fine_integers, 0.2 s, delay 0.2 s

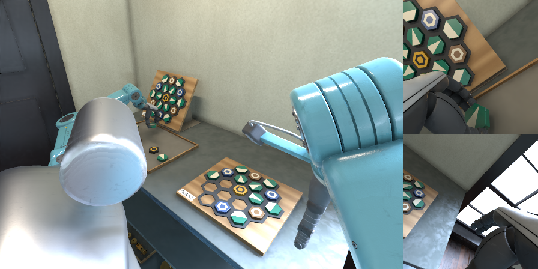R 481 -297 296, 0 0 -100, 100 0 0, 96, tips 15 -12 123, 21 106 124, 4 106 125. L 577 628 64, 0 1 -100, -88 -47 0, 39, tips 15 -20 124, 21 -73 125, 4 -74 125. Base. Camera 199 -374 550, 51 73 -46, 83 -56 3
48149,-29720,29570,22212,22217,-13,9600,1505,-1194,12310,2121,10562,12425,405,10616,12531,57699,62785,6414,-26842,16163,79,3912,1487,-1957,12427,2080,-7349,12523,407,-7389,12534,0,0,0

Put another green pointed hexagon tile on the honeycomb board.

48157,-29727,29564,22209,22215,-5,9600,1501,-1189,12311,2123,10560,12426,403,10614,12531,58286,52781,7047,-24375,19823,40,2423,1573,-3290,12172,2046,-6436,12346,421,-6887,12422,0,6,1
